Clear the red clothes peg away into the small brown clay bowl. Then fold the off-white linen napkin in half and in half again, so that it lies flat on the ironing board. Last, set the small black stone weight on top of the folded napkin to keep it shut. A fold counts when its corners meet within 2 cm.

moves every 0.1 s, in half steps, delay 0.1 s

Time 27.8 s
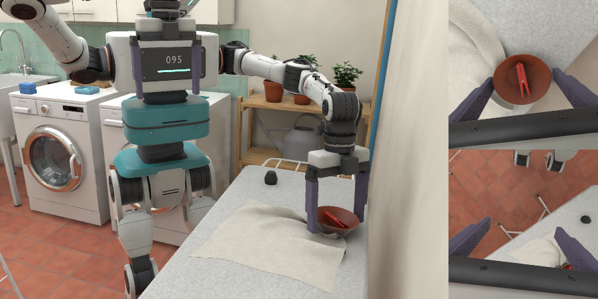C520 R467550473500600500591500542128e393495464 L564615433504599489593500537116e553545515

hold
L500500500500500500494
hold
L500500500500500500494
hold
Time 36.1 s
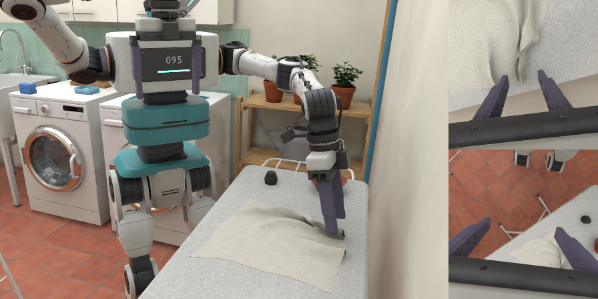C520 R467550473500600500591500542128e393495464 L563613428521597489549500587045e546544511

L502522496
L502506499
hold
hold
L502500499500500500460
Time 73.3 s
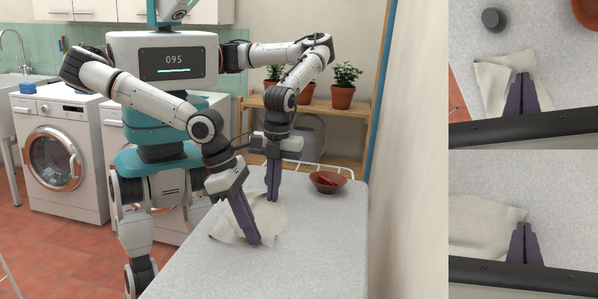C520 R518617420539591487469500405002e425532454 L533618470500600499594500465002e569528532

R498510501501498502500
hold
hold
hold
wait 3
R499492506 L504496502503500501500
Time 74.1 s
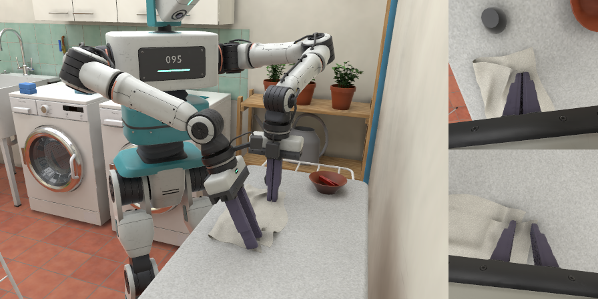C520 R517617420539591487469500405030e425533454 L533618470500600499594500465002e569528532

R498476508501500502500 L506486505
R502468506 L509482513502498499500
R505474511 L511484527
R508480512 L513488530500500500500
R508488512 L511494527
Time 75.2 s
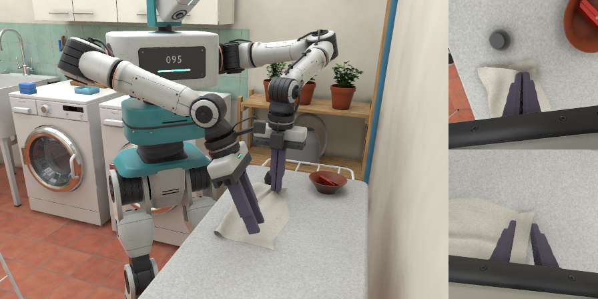C520 R519610423538592488469500405030e424528455 L536614477500600501594500466002e573525539

R517512522 L497498492
R521518527498502501500 L495498489
R519520524 L495496489
R513522515 L496498491
R505522507 L497500492497500499500
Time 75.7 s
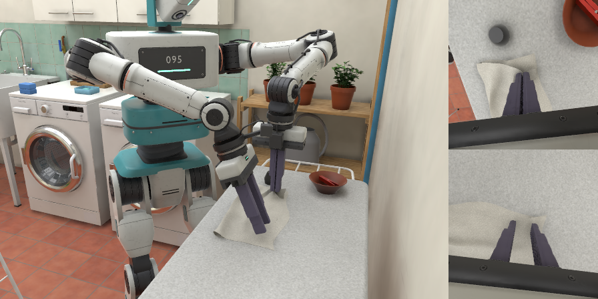C520 R523615429538592487468500405030e429529456 L535613475500600501594500466002e572525537

R501514502 L499500496
R500506500 L501498497500500500500
L500500500
hold
hold
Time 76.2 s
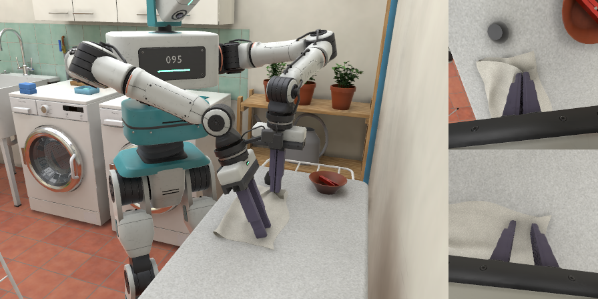C520 R523617429538592487468500405030e429530456 L535613474500600500594500466002e572525536

hold
R502502499
R502504499
R503504501
R503506501500500500497
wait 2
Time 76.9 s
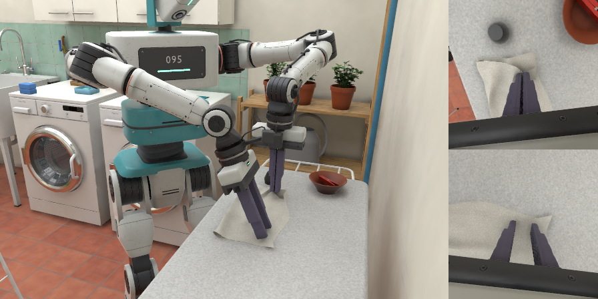C520 R524617429538591487468500405030e429530457 L535613474500600500594500466002e572525536

hold
hold
hold
R500506500500500500490
R502508499500500500490
R499508498500500500491
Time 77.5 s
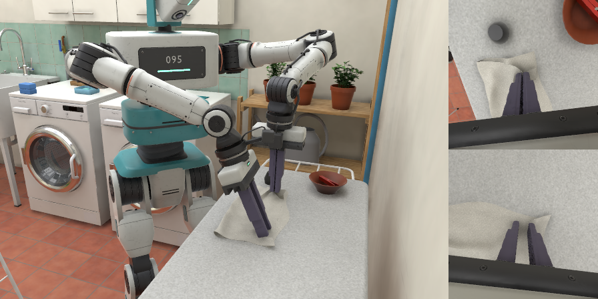C520 R524617429538591487468500405017e430530457 L535613474500600500594500466002e572525536

R500508500500500500491
R499508498500500500495
hold
hold
L502500499
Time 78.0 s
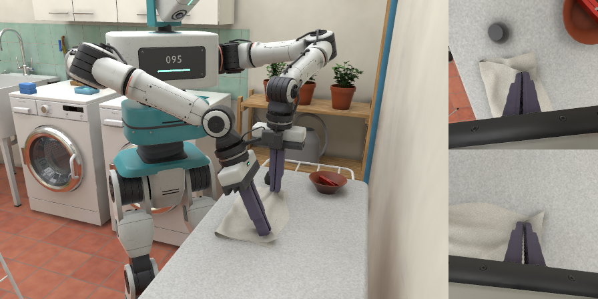C520 R524617429539591487468500405002e429530456 L535613474500600500594500466002e572525536

hold
hold
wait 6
R492488503 L491488504
R487466506499498503500 L480476506
R485450506 L474468508
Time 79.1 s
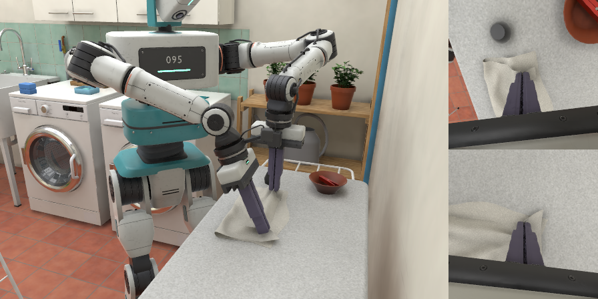C520 R523615430539591487468500405002e428529456 L534611474500600500594500466002e572525536

R484450508 L472468512e492474498
R477454509 L469470511e491474497
R472456512 L465472512
R466460514501500502500 L463476513
R460468515 L461480517
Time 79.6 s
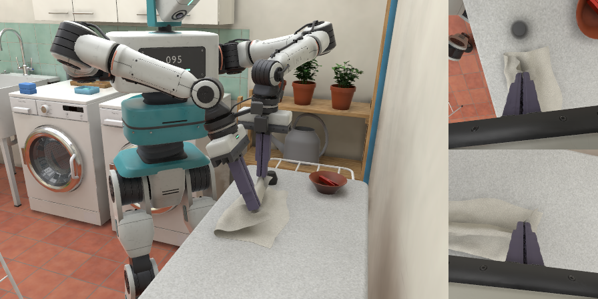C520 R516601433538592487469499405002e419518455 L524602478500600500594500466002e569519535

R458470516 L460480515
R458472516 L460482515
R462474516 L463484513
R467478513 L469488511
R483488507 L483494507
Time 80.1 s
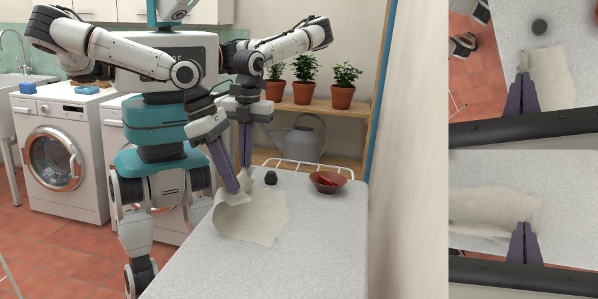C520 R505593437538592487469499405002e407511455 L513598482500600500594500466002e566515533

R494498502 L495498503
hold
hold
hold
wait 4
R520502494 L515504494500498500500
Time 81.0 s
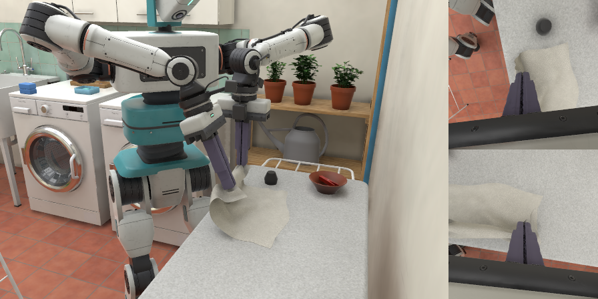C520 R504593437538592487469500405002e407511455 L513597482500600500594500466002e566515533

R538506489 L532508490
R546510486502500499500 L542514491500498500500
R548512485501500497500 L541516489500496500500
R543518485 L538516489500496500500
R540526485 L535520491500496500500e510506510
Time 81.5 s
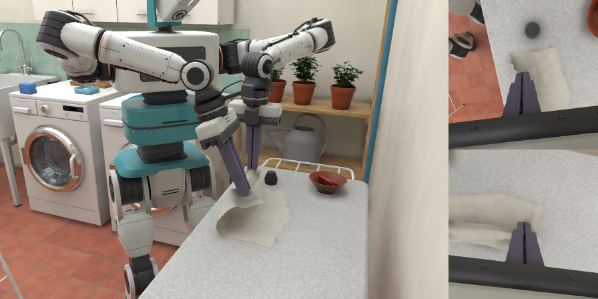C520 R515595434538592488469501405002e418516456 L522600479500600500595500468002e570519536

R539532486 L533524492
R535536488 L529526493500498500500
R528536491 L525530495500496500500
R522538493 L522530497
R518538495 L516530499499496498500
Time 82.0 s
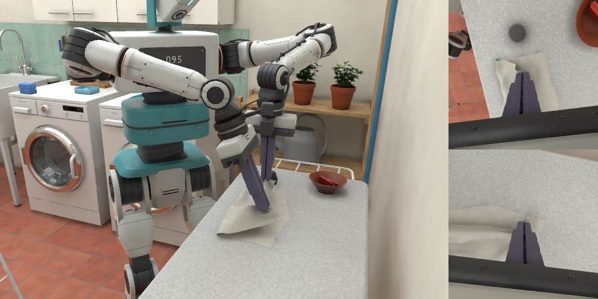C520 R524605431538592488469501405002e428525457 L530608477499600500596501471002e572522538

R513538498 L513532501
R504532502 L505528504500496500500
R497526507 L496524508
R491524508 L491522508
R491522508 L491520508
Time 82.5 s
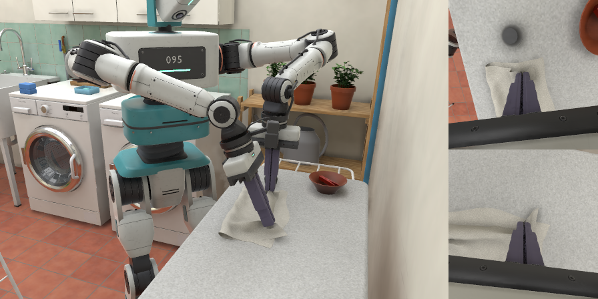C520 R526614432538592488469500405002e430529457 L532615478500600500597500474002e573526538

R495514503 L495512506
hold
hold
hold
hold
R493476500e491474501 L496478501
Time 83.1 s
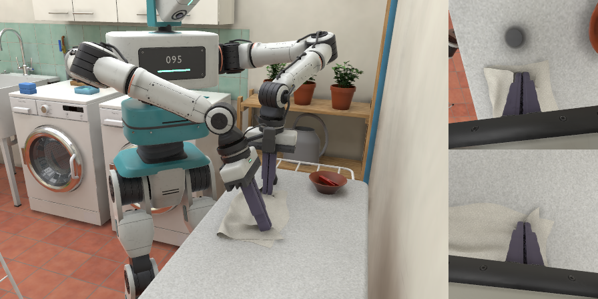C520 R525616433539591488469501405002e430530457 L531617479500600500596500474002e573527537

R485454503e480460499 L489456502
R479442505499500498500 L482444505502498499500e494468502
R475440505 L477444506e488464496
R468442507 L473446506
R462448511 L468452510
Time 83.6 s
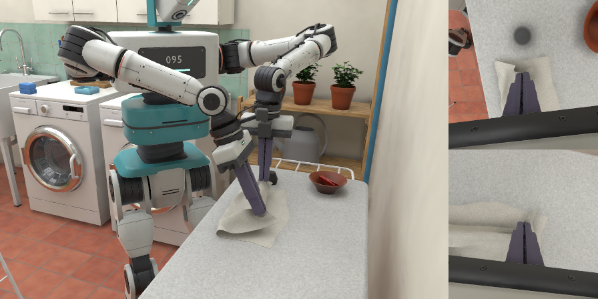C520 R520603433540591487469500405002e421519456 L526605480500600500597500475002e571519538

R456454513 L463458513
R450460515 L459464514
R448464516 L456468513
R449470518 L457474515
R455486516 L460496515
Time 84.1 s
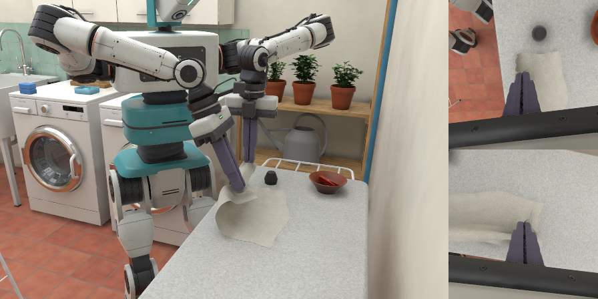C520 R508592437540591487469500405002e410511456 L516595483500600500597500475002e568514536

R461502514 L462516511
R467512513 L466526511
R472512509 L471524510
R485508506 L483514507
hold
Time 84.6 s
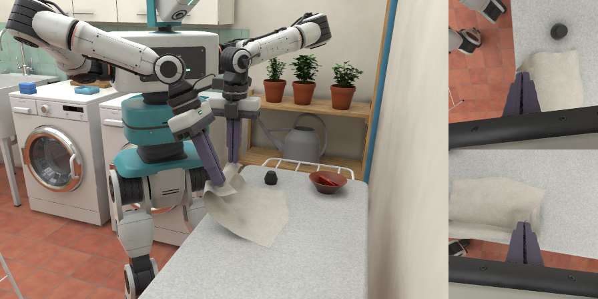C520 R497592441539591487469500405002e399508456 L506598486500600500597500475002e564514530

R500502500 L501502502
hold
hold
L500500500
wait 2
R500502500498500501500 L498502501e497494499
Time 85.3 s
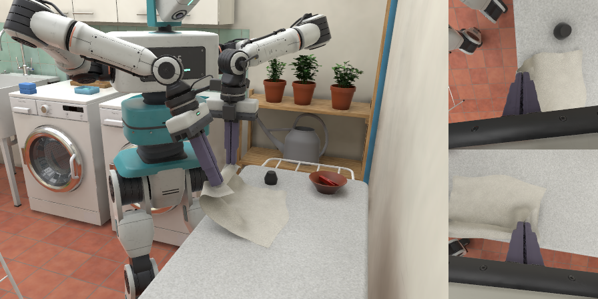C520 R497593441539591488469500405002e399509456 L506598486500600500597500475002e564515531

R497510499 L494512502e494498495
R493518500 L492522503500502500500e493506490
R493522500 L491526504
R496520501 L491524504
R497512499 L494514502
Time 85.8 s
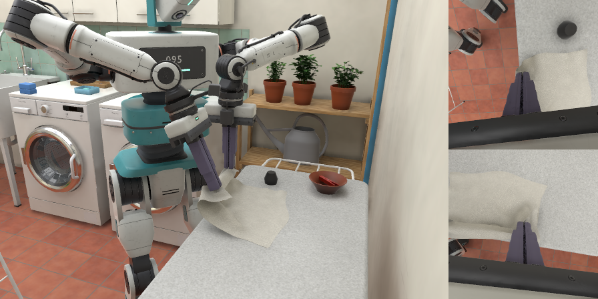C520 R496597441539591487469500405002e399510455 L504603487500600500596500474002e563516528

hold
hold
hold
R514490493501500502500 L517488496
R530480487 L533476492
R542484484 L543480488
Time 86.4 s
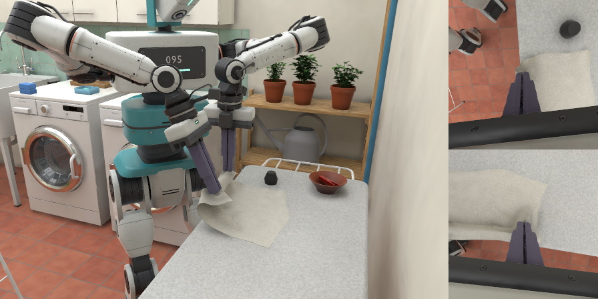C520 R498596440538592488469500405002e402510455 L506602486500600500596500474002e564515531

R550494481 L546490486
R552504477 L549502486
R550516478 L549512486
R548526482 L547522487
R544532482 L544530490
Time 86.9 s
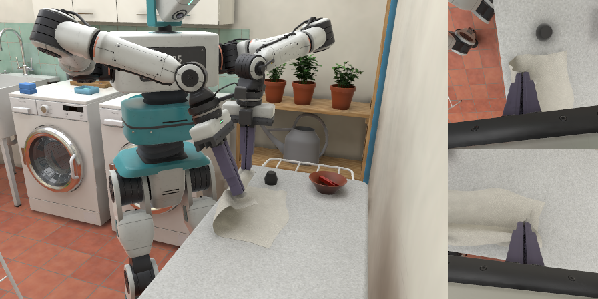C520 R512597435538592488469501405002e416516455 L518602482500600500596500474002e569518536

R536536485e542524505 L538534491e510512508
R531540489 L532534493
R528540491 L527534496
R522542493 L522534497
R514538493 L518530498
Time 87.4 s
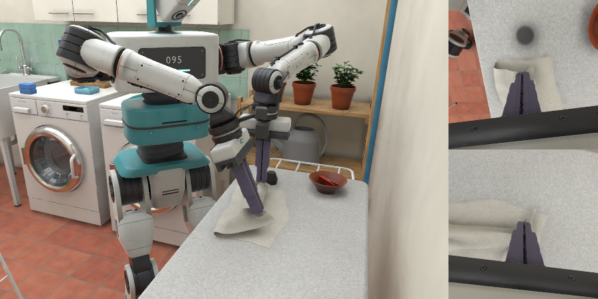C520 R521608433538592488469501405002e426524456 L527611480500600500596500474002e572523537

R511532495 L512528499
R508528497 L509526499
R506526498 L510524500
R503516498 L506514501
hold
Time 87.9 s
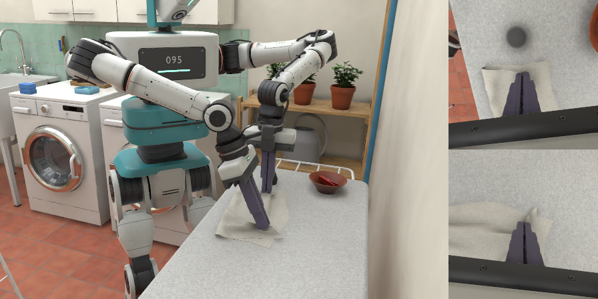C520 R524616433538592488469500405002e429529457 L530617479500600500596500474002e572526537

hold
R495500486500500500526 L512502499500500500526
R491500477 L521502495
R494500480 L516502499502500499500
L506502498
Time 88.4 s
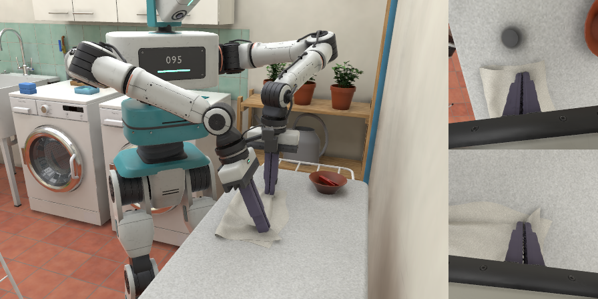C520 R523616429538592488469500405024e428530456 L533617479500600500596500474006e573526538

hold
R500500500
hold
hold
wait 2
R498482501 L500482500
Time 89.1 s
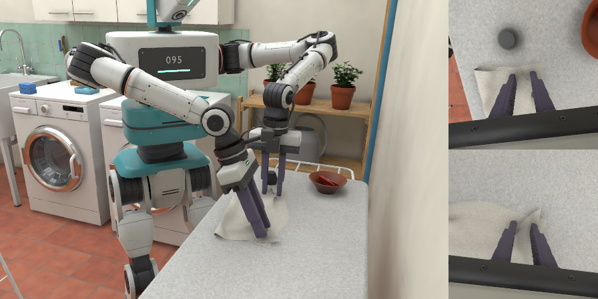C520 R523616429538592488469500405028e429530456 L533618479500600500596500474028e573526538

R496464501 L499464498
R486456497 L493456493500504500500e496476501
R478458493499500498500 L489458488500508500500e491476494
R474462486 L490466485500510500500e490482492
R478470489 L490474485500512500500
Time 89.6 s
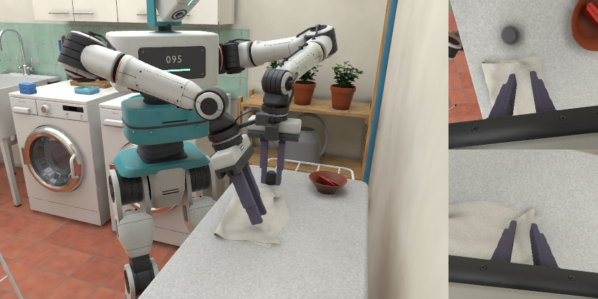C520 R520606428539591487469500405028e424525455 L532608477500600500595500470028e572522538

R487484495501500502500 L493486490
R496494498
L500500500
hold
R502504499500500500472 L503502501502500499472
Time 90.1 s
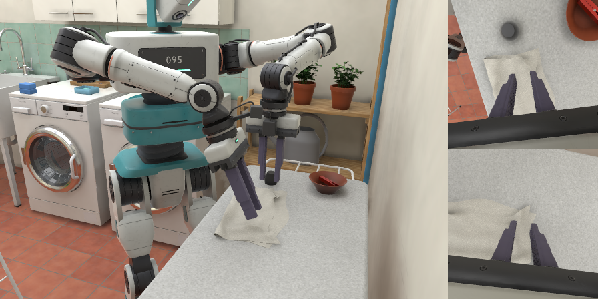C520 R517603427539591487469500405028e421522455 L531605475500600500594500466028e571521537

R517512496 L512510507508500497500
R530522491 L522518514515500494500
R538528491 L528522517522500493500
R538530491 L530524516522500493500
R530530491 L522526511517500493500
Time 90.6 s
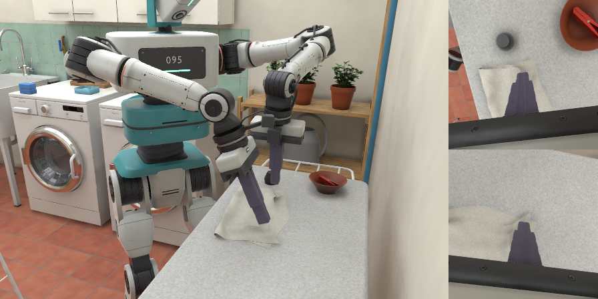C520 R525609425538592488469500405000e430529457 L537610478505599515594501466000e568523532

R520530494 L514528510511500495500
R511530498 L506530505
R503528501 L503528501
R499518498 L500518500
R499506498
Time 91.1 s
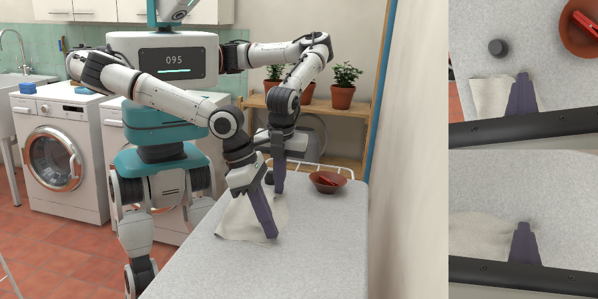C520 R528617424538591487469500405000e434535458 L539617480507598520594500466000e567527530

hold
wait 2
L500502500
R502502499
R502504499 L500502500
L500502500
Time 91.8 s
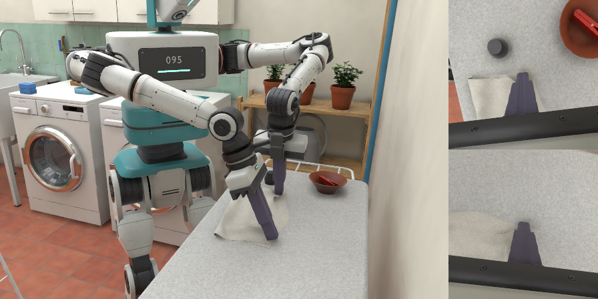C520 R528617424539591487469500405000e434535458 L539617480507598519594500466000e567527530

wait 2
R499504498 L503502501
R495504493 L506502505
R492504488 L507502507
R491506487 L508502509
R489506488 L510500508
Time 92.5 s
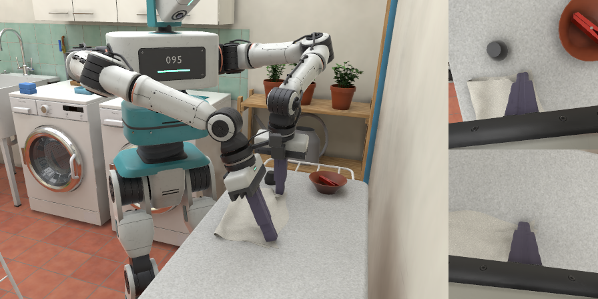C520 R527617422539591487469500405000e433535458 L540617481507598519594500466000e568527531

R488506486 L509500506
R489508488 L507502507
R489508488 L507500507
R490508490 L506500505
R493508493
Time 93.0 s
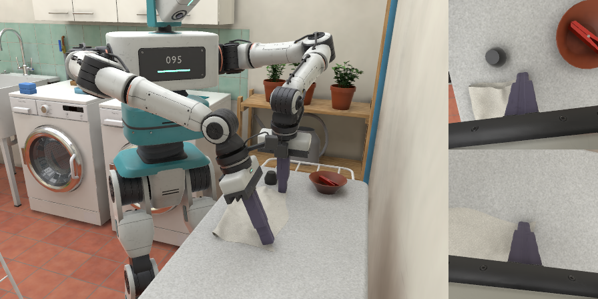C520 R525617420539591487469500405000e432536457 L542617483507598519594500466000e570527533

hold
hold
hold
R493492497 L501484497
R492474498 L498468494
R491462508 L489464488496500501500
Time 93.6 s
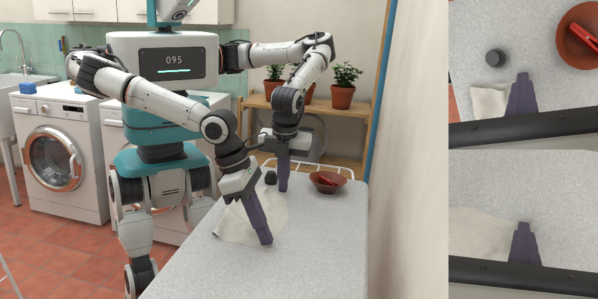C520 R524616419539591487469500405000e431535457 L542616483507598519594500466000e570527533

R486464519 L480468482491502504500
R481468525501500502500 L468472471483502507500
R477472530 L461476464480500509500e502486506
R478476527 L464482469481500508500
R483482521 L471486476485500506500
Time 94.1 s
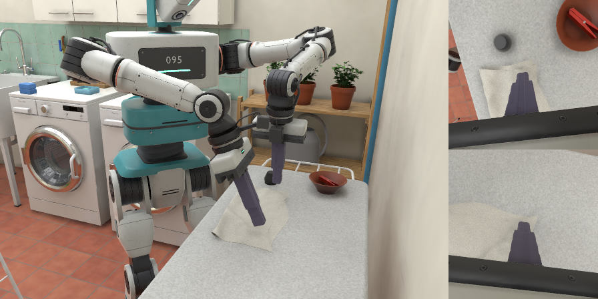C520 R519606425538591487469500405000e423525455 L535607475502600506594500465000e570522535

R492492513 L484492487
L495498496497500502500
hold
hold
R497500507500498500540 L503500493500486500540
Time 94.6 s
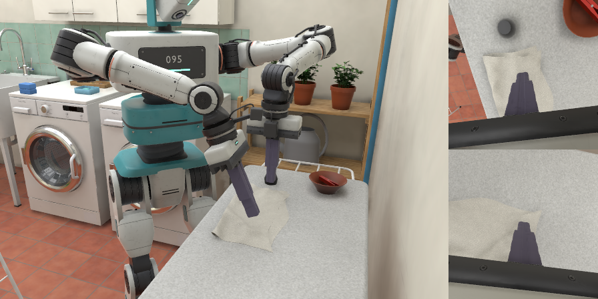C520 R517604427538592487469500405000e421523455 L531605473500600500594500465000e570522535

R492500513 L504498488501470502540
R490498517 L503498486501460502540
R490498521500498500500 L504498485501456502540
R490500521 L504498485503454501540e490494490
R489500520501498502500 L503498483503452501540e489490491
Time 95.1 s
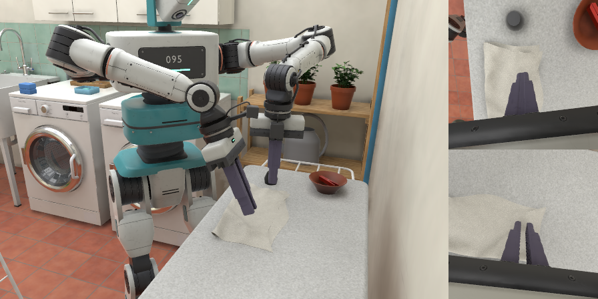C520 R515604432538592488470500405032e418521454 L533605470498600501600502497000e569522533

R487498521501496502500 L505498482501452502540
R489498522 L506498484501454502540
R490500521502498499500 L504500485501454502540
R492502520 L502500484500454500521
R492500517501498502500 L502500484500454500500
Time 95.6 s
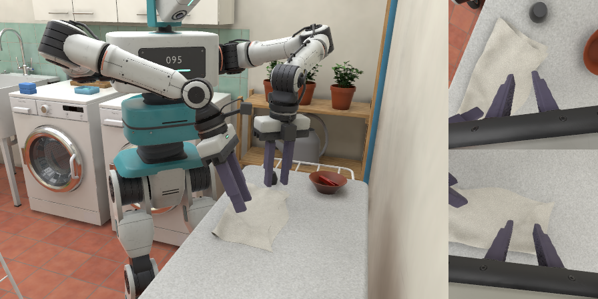C520 R512604437539592489472501404040e415519454 L534605465497600502591502542045e567522531

R492498517501496502500 L503498486501454502500e493494493
R491500523 L503500483501454502500e490494490
R491502526501498497500 L500500478501454502500e488498486
R491502533499498496500 L497504471502454503500e483506478
R492504542497498495500 L494506463504454502500e474506472
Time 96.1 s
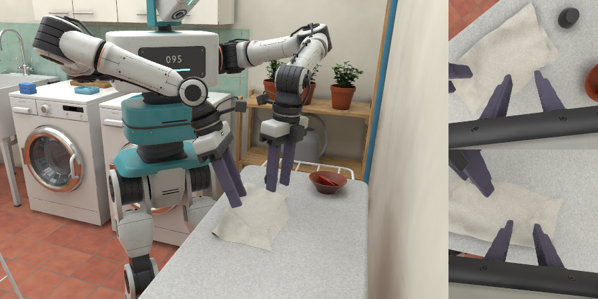C520 R509604444539591491475501403040e412516454 L534605460495600501563502577045e563521527

R496504544497498492500e493476507 L492506460504454502500
R495504542497498492500e496476508 L490506461504456502500
R496502534e498486504 L491506470503462501500
R500502524498500497500e501494502 L494506477501472502500
R502502513e501496502 L497504485498484501500
